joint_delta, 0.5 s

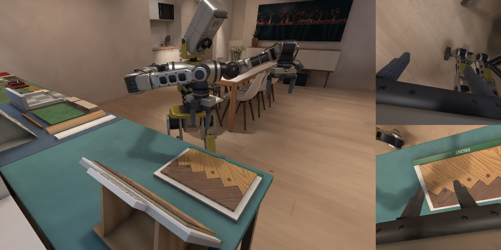R joints 93 18 -80 84 -88 101 -68, 466 -41 182, 0 0 -100, 71 71 0, 60. L joints 21 108 -2 118 114 -99 26, 297 396 250, 0 0 -100, 0 -100 0, 110. Torso joints 380. Base. Camera 1177 -189 531, -89 12 -44, 14 99 -1

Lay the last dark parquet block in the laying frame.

done
